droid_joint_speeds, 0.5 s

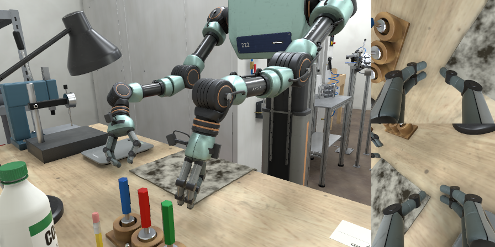R joints 40 3 49 38 -69 47, 705 -137 939, 37 54 -76, 61 -76 -24, 27, tips 0 -23 145, 12 21 146, -12 21 146. L joints 48 -7 42 -3 -71 27, 720 159 933, 32 -5 -95, -88 -39 -27, 25, tips 0 22 146, 12 -21 147, -12 -21 147. Torso joints 830. Camera 1083 530 1241, -68 -69 -26, -70 71 -5

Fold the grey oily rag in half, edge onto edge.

[-0.36, 0.02, 0.84, -0.05, -0.18, -0.48, 0.73, 0.000, -0.008, 0.000, 0.000, 0.007, 0.000, 0.000, 0.008, 0.000, -0.52, 0.03, 1.12, 0.14, -0.28, -0.56, 0.73, 0.000, 0.009, 0.000, 0.000, -0.007, -0.001, 0.000, -0.007, 0.000, 0.000]
